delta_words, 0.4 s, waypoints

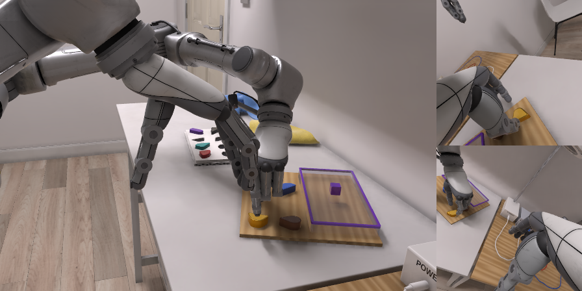R -27 213 445, 0 100 0, 99 0 14, 104, tips 9 -10 133, 25 112 135, 7 113 135, -11 113 131. L 84 378 680, -1 100 -4, 17 4 98, 21, tips 14 -25 134, 16 -77 135, 7 -47 80, -11 -44 71. Base. Camera 1235, 1 37 93, 100 -2 0

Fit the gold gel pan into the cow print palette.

R right 0i500500500r500500500 L right 1 down 29 away 1 close 1t500500500i500501500m500500500r500500500 B500500500
